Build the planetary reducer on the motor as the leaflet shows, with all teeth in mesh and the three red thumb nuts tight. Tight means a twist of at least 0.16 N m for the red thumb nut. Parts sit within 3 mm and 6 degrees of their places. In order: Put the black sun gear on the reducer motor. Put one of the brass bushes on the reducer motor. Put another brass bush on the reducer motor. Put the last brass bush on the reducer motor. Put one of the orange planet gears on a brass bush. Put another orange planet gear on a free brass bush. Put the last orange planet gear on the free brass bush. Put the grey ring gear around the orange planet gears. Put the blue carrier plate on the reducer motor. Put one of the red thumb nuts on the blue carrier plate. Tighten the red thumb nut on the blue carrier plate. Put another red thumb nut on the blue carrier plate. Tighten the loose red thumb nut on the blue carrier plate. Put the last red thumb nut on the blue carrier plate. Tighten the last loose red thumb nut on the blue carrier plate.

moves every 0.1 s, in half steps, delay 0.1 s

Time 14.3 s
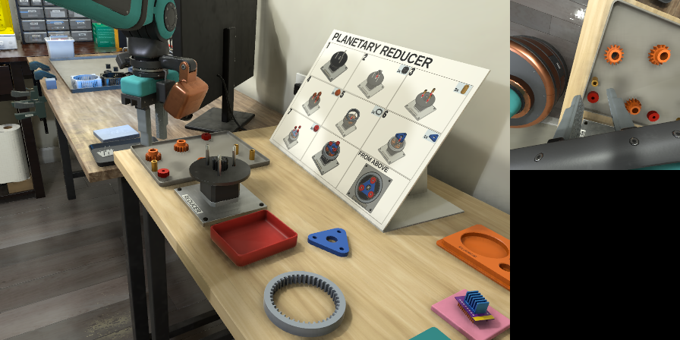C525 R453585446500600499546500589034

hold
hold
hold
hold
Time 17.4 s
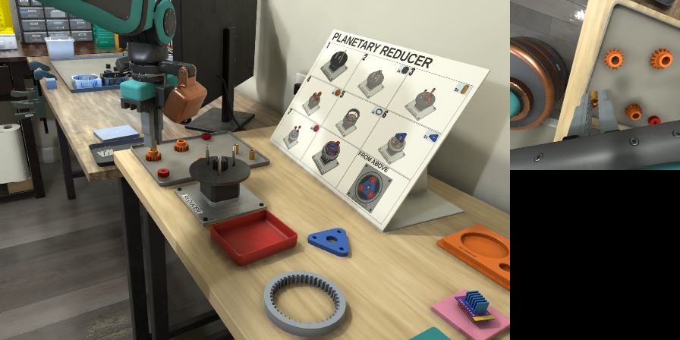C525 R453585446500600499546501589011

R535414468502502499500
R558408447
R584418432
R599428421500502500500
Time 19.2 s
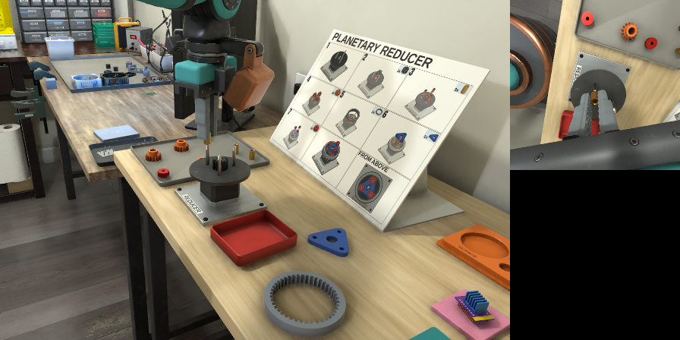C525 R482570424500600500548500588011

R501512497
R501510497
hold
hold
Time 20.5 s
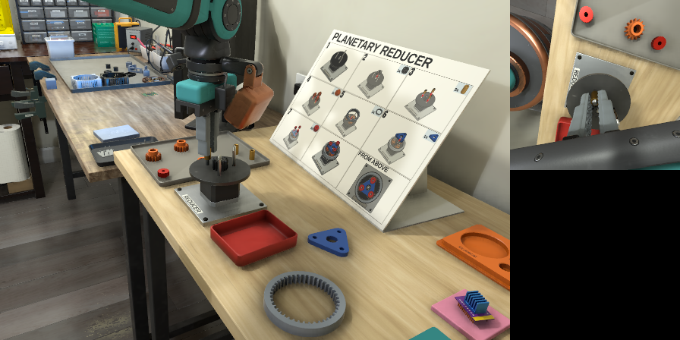C525 R482579424500600500548500588011

R497514499
hold
hold
hold
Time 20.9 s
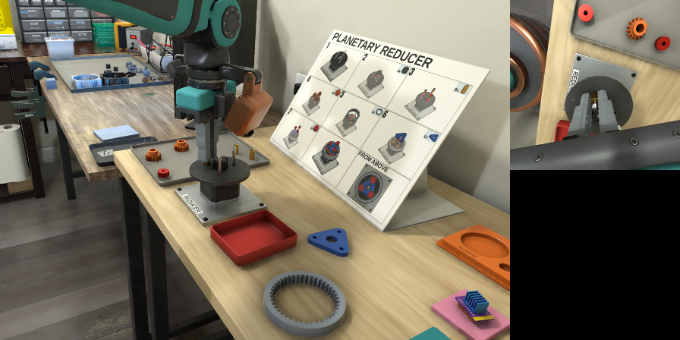C525 R482581424500600500548500588011

R499502498500500500515
hold
hold
hold
R498480496
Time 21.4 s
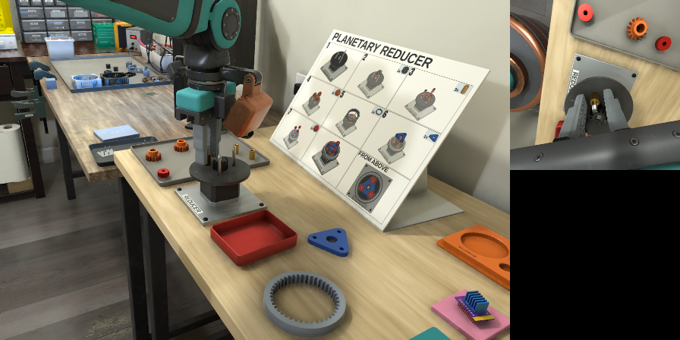C525 R482581424500600500548500588026

R497450495
R502418504500502500500
R507396517500506500500
R521406548500510500500
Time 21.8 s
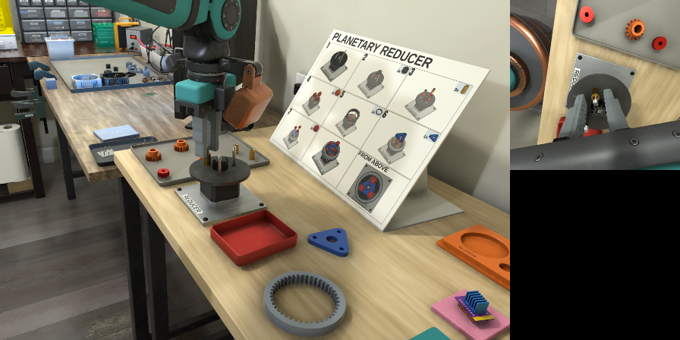C525 R482574424500600500548500588026

R537440583500514500500
R551480609500516500500
R557510627500516500500
R561528632500518500500
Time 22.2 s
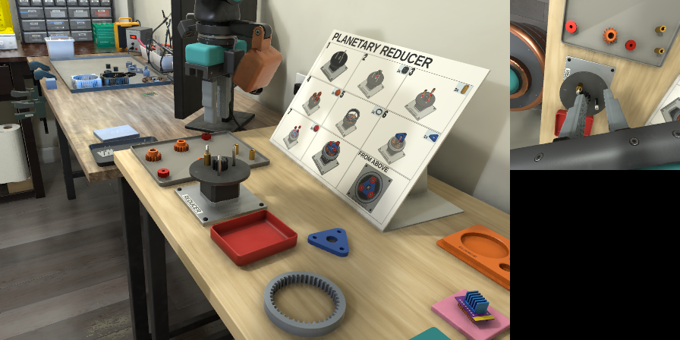C525 R488565436500600500554500584026

R561538632500518500500
R559552624502518499500
R554564614503518500500
R543576588503516500500
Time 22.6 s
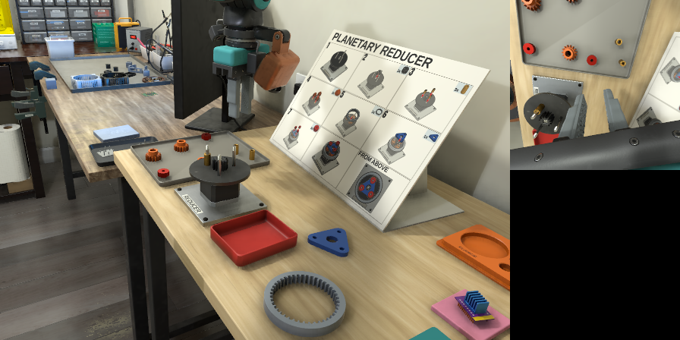C525 R497571456500600499562501579026

R529582559503516500500
R516578531502512499500
R505566512
R500546503
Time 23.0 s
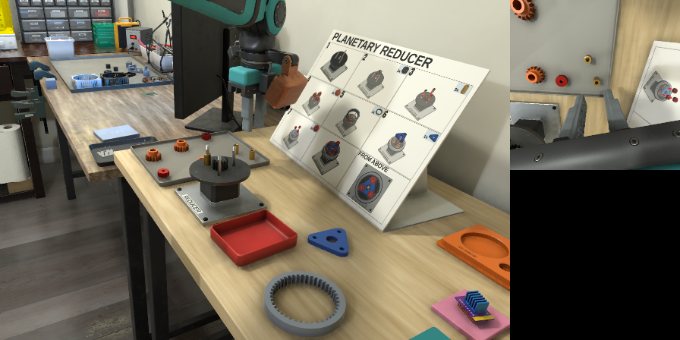C525 R502584466500600500568500573026

hold
R499510499
hold
hold
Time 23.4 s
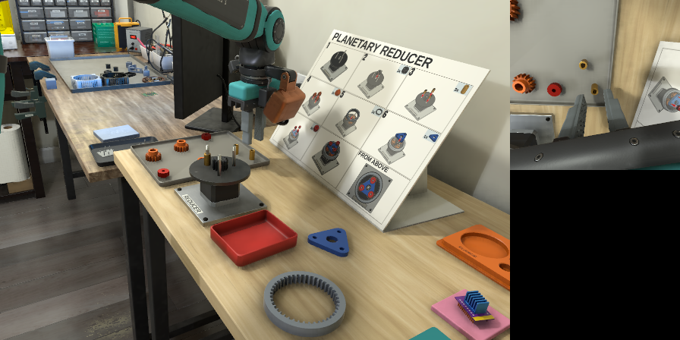C525 R502589467500600500568500573026

R499508499
R497520497
R497530497
R499534499
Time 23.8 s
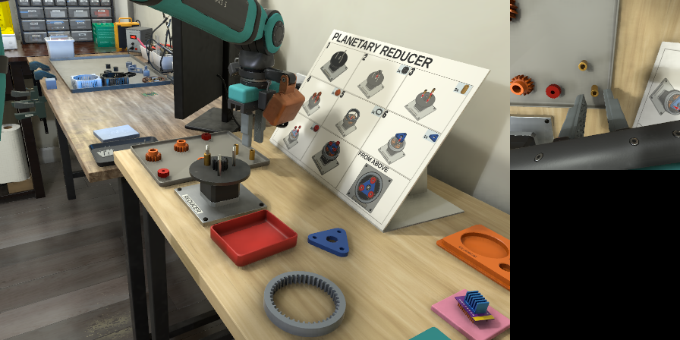C525 R502591467500600500568500573026

R500530497
R500526497
R500516497
hold
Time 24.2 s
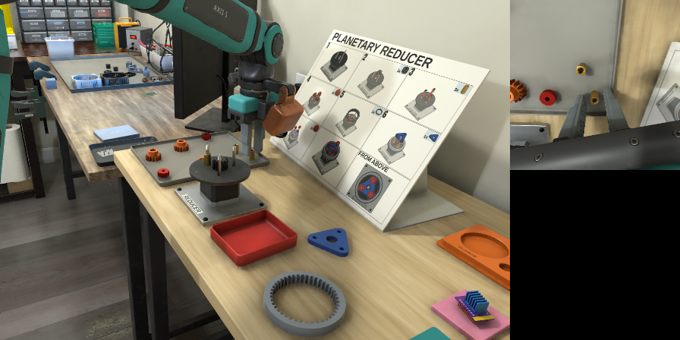C525 R502596467500600500568500573026

hold
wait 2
R500498497500500500474
hold
hold
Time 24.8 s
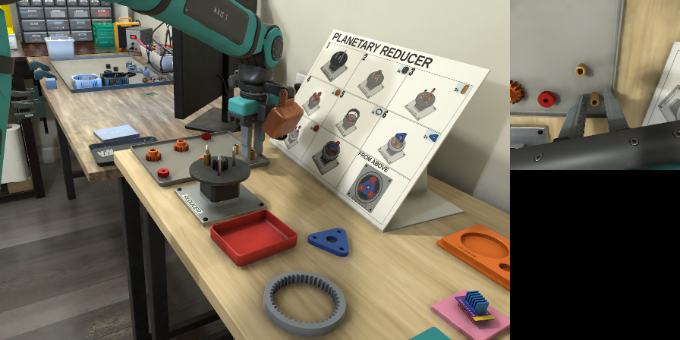C525 R502596467500600500568500573016

hold
R497486497
R497466497
R497446497
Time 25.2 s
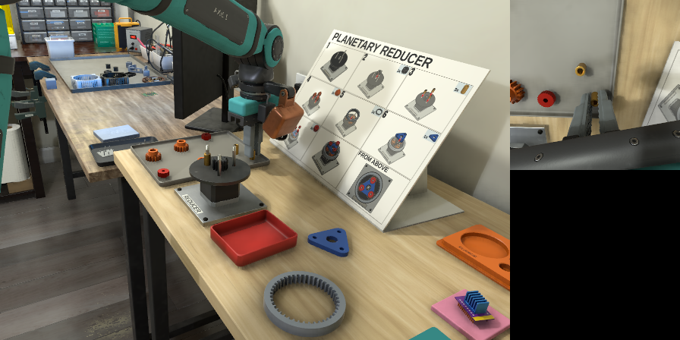C525 R502595467500600500568500573011

R497430497
R497436497
R497456497
hold
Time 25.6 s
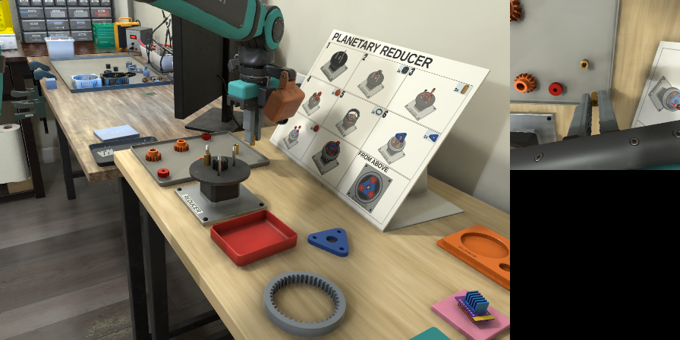C525 R501586466500600500568500573011

hold
R500496497
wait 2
R497470491500512500500
R494442481500522500500
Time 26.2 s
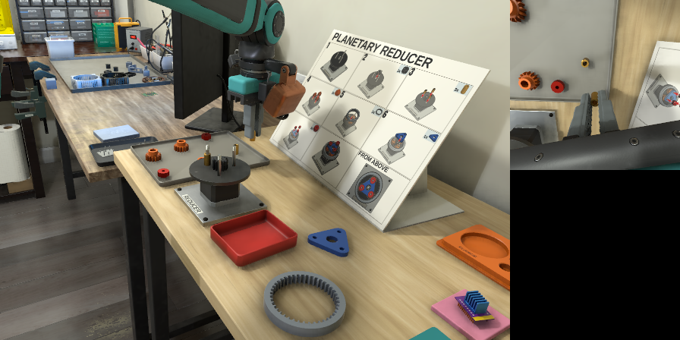C525 R502585466500600500569500572011

R487420457500534500500
R481414428500540500500
R474424399500544500500
R469438378500546500500
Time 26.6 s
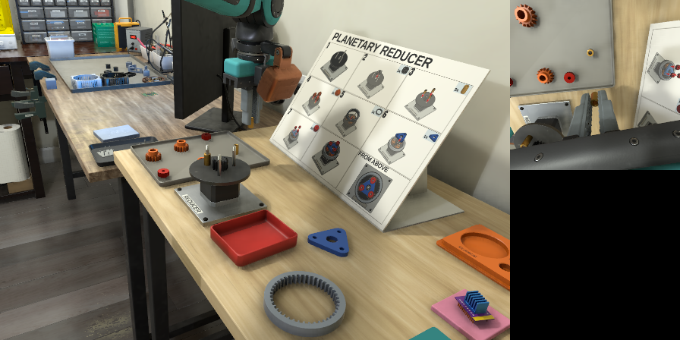C525 R499573458500600500582500558011

R466452368500546500500
R464460363500546500500
R465464361500544500500
R466468362499544502500
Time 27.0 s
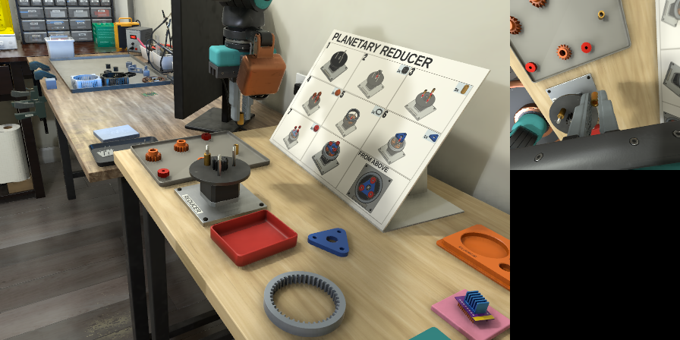C525 R494567438500600500593499536011

R469472364499544502500
R471480373497544501500
R476502399498540500500
R485526430498534500500
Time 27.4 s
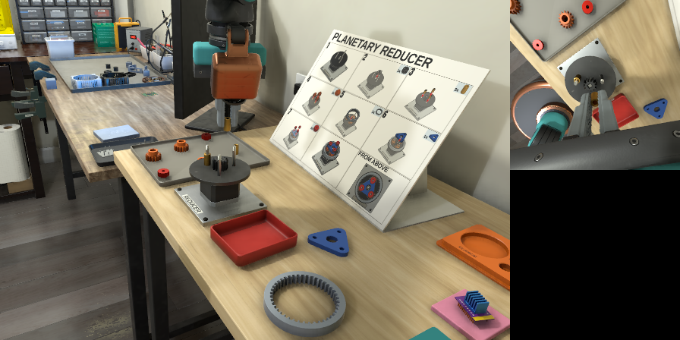C525 R490563418500600500599500513011

R491542464498524500500
R497544484
R498530496
R498514498
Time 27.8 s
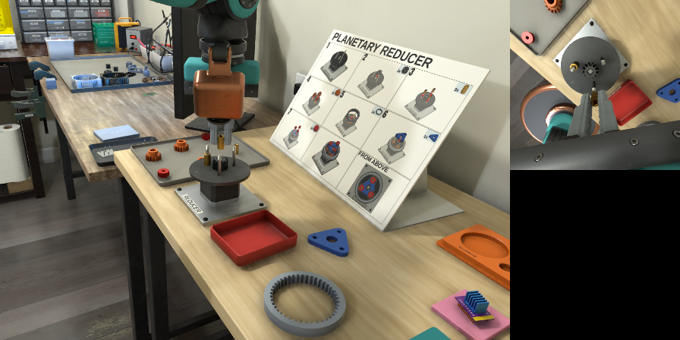C525 R489570414500600499600500503011

hold
hold
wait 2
R496504500
R496510500
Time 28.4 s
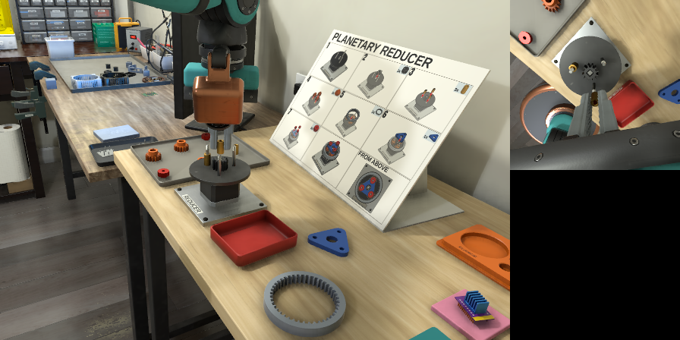C525 R489571414500600499600500503011

R496512500
R496510498
R498506498
hold
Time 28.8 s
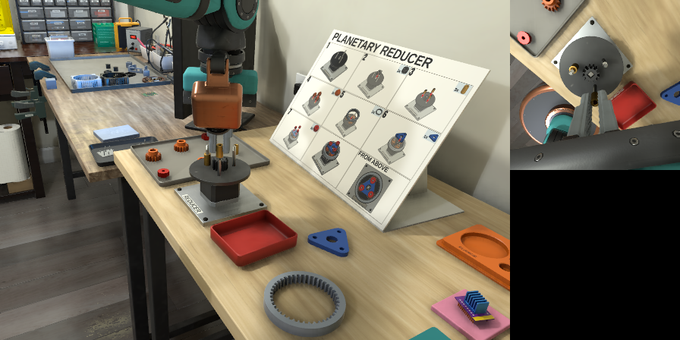C525 R488573414500600499600500503011

hold
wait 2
R500508498
R500518498
R500530498
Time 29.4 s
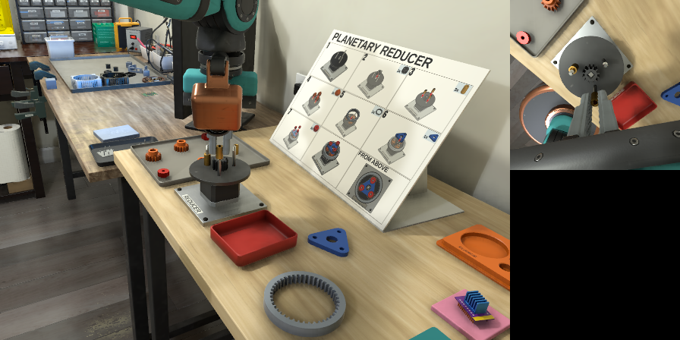C525 R488573414500600499600500503011

R498534498
R498534498
R498530498
R498522500
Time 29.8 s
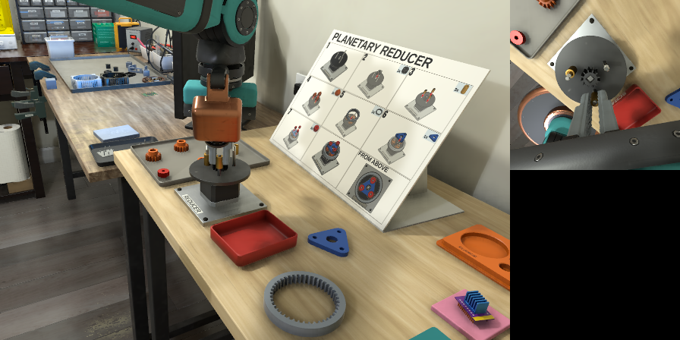C525 R488579414500600499600500503011

R498514498
hold
R500502498
hold
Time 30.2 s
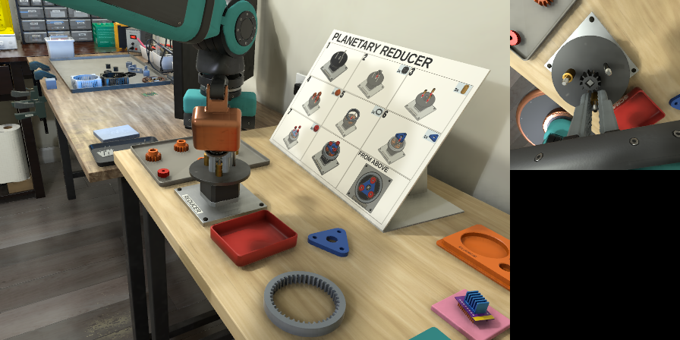C525 R488581414500600499600500503011

hold
R500502498502500500515
hold
hold
hold
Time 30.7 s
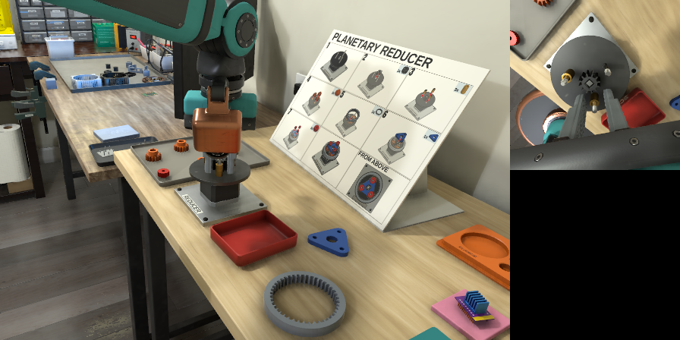C525 R488582414500600500600500503026

R498480498
R498450498
R498418502500496500500
R498396508500486500500
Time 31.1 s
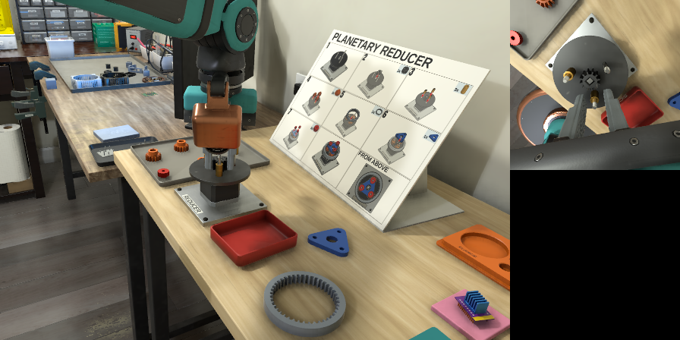C525 R488577414500600500600500503026

R501400532500474500500
R503426566500462500500
R506460597500456500500
R509490618500452500500
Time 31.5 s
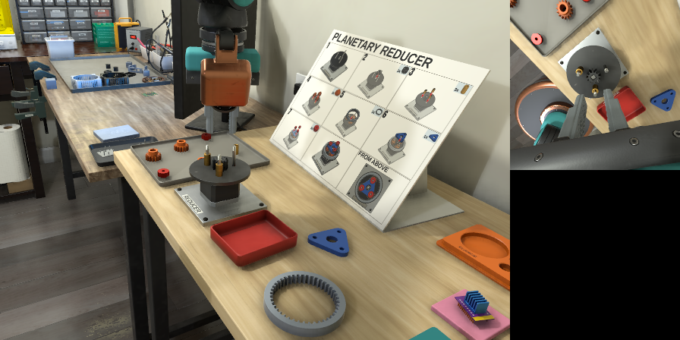C525 R489564421500600500598500519026

R508508626500450500500
R508518626500448500500
R509524625500448500500
R509526625503448499500
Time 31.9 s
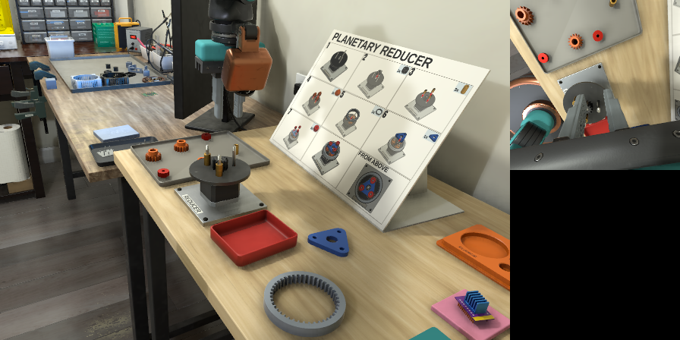C525 R490566441500600499589501545026

R508530623503450499500
R508536621503450499500
R508546615502450501500
R509560604500448500500
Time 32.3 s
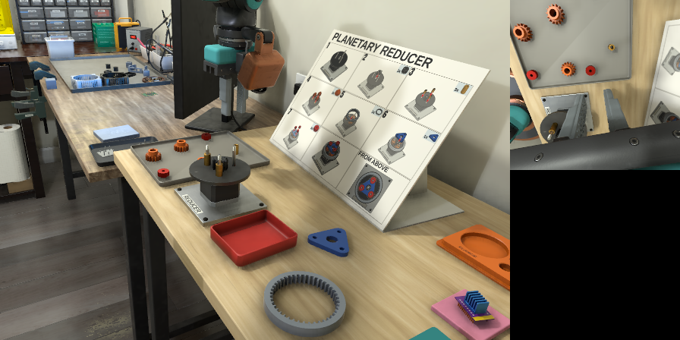C525 R492571460500600500574500567026

R507570585500452500500
R506578558501456499500
R504574533503468500500
R502562513503480500500
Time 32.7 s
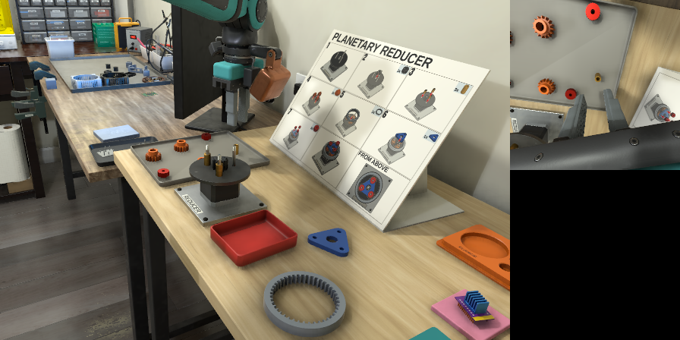C525 R493583472500600499555500583026

R502544503
hold
hold
R498500497
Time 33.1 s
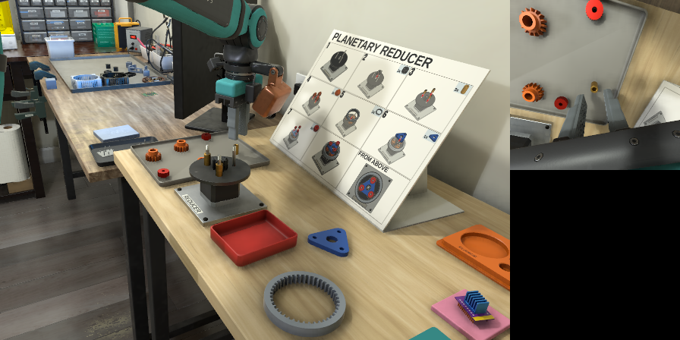C525 R493589472500600500552500585026

hold
hold
R497508499
R497520499
R496532500
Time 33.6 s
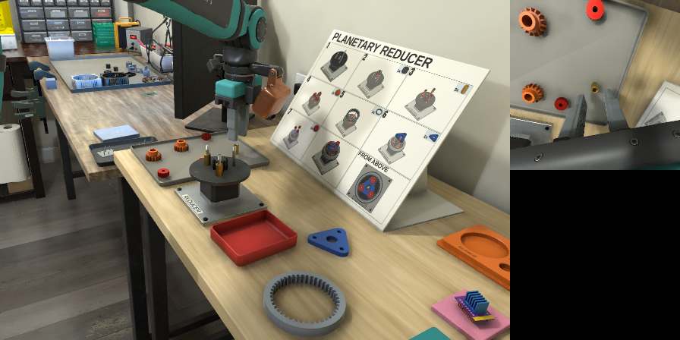C525 R493590472500600500552500585026

R498534501
R497530499
R499524498
hold
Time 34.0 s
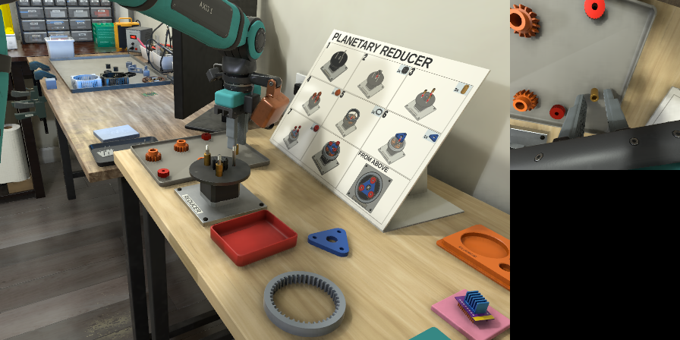C525 R493595473500600500552500585026

hold
hold
hold
R499498498500500500474
hold
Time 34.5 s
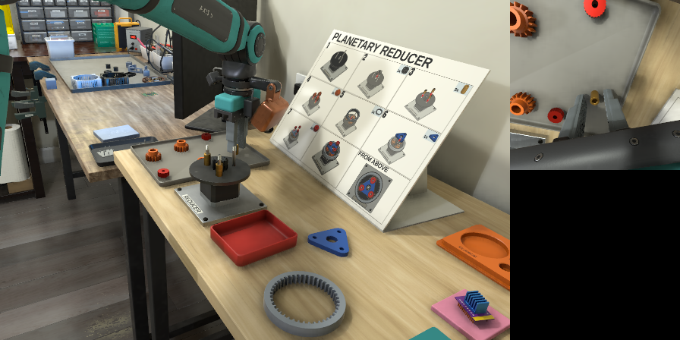C525 R493596473500600500552500585026

hold
hold
R499494498
R499476498
R499456498
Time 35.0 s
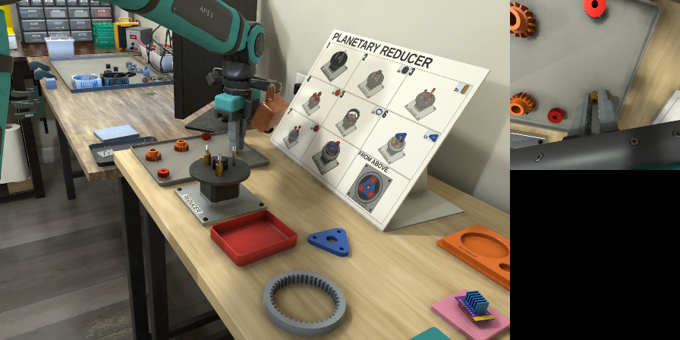C525 R493596473500600500552500585011

R499436498
R499430498
R499444498
hold
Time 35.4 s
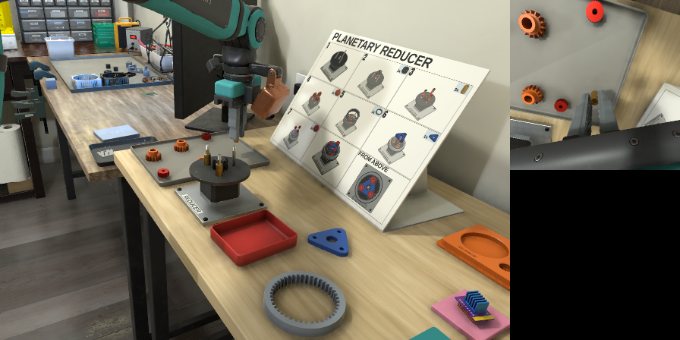C525 R493587473500600500552500585011

hold
hold
hold
R501470490500488500500
R501444478500476500500
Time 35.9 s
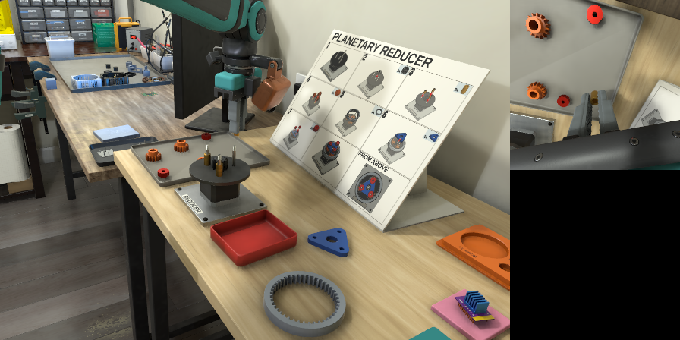C525 R493585473500600500552500585011

R500422453500464500500
R499416428500456500500
R501428406500454500500
R502440391500452500500
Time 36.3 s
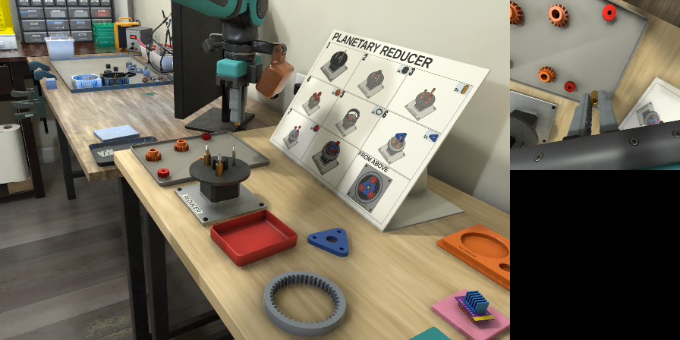C525 R493575466500600500536500593011

R504454382500452500500
R504460379500452500500
R501464375500452498500
R499468375500452498500
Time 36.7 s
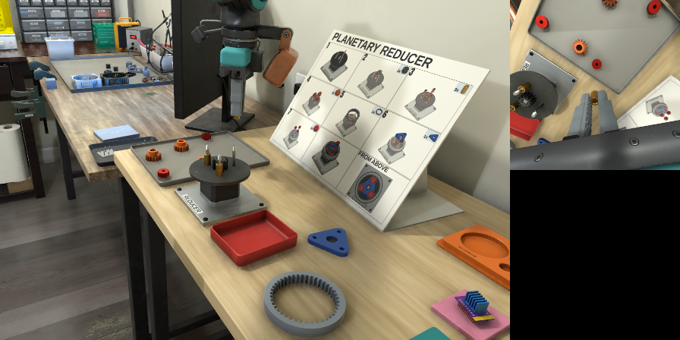C525 R494568449500600500510500599011

R499472376500452498500
R499480384500452500500
R501502406498458500500
R502524434498464500500
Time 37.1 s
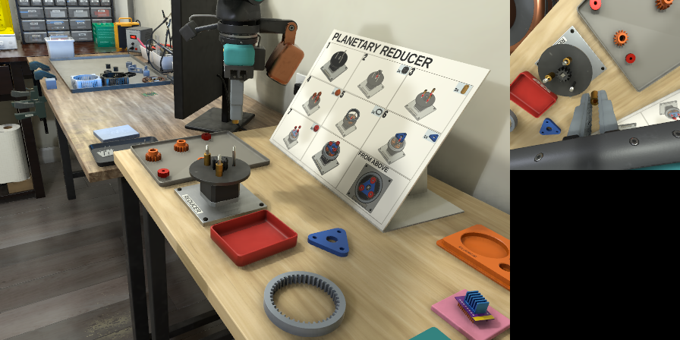C525 R494564430500600501485499599011

R501538464498476500500
R500540482
R498526493
R499514496
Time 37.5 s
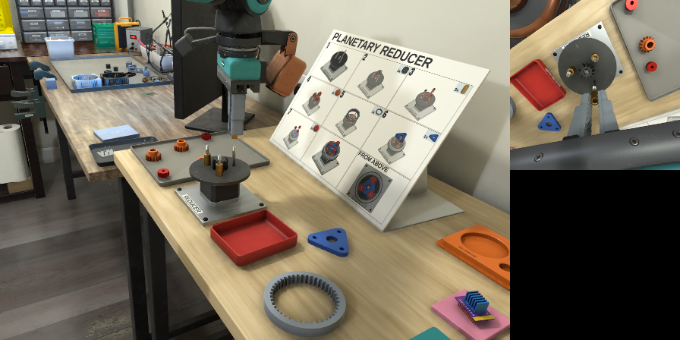C525 R494569424500600500472500596011

hold
hold
hold
R498504499
R498508499
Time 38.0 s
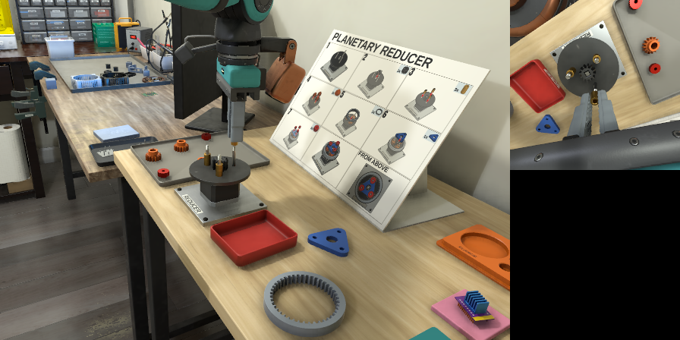C525 R494571424500600500472500596011

R498512499
R498510499
hold
R499502498
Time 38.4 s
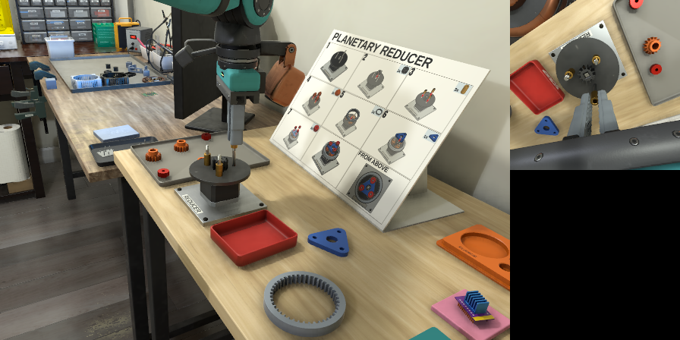C525 R494572424500600500472500596011

hold
hold
hold
R499508498
R499518498
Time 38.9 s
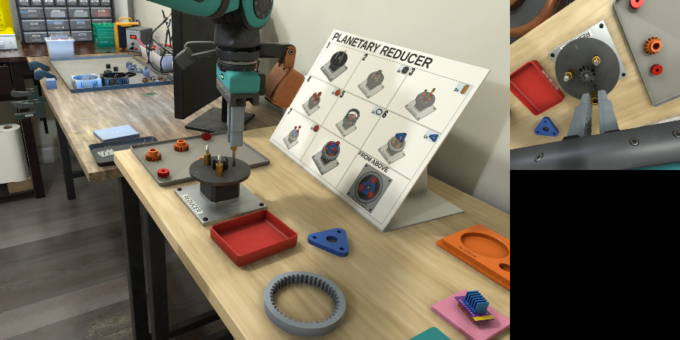C525 R494573424500600500472500596011

R499530498
R499534498
R499532498
R499528498
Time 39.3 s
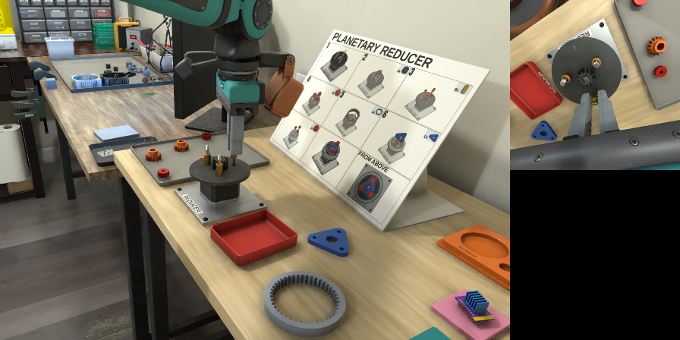C525 R494578424500600500472500596011

R499520498
R499514498
hold
hold
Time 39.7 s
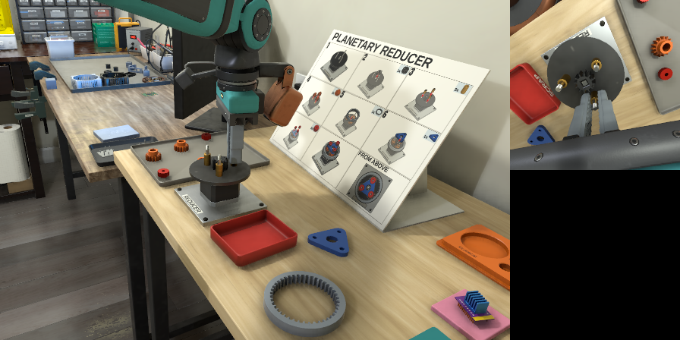C525 R494581424500600500472500596011

hold
R499500498500500500519
hold
R499500498
hold
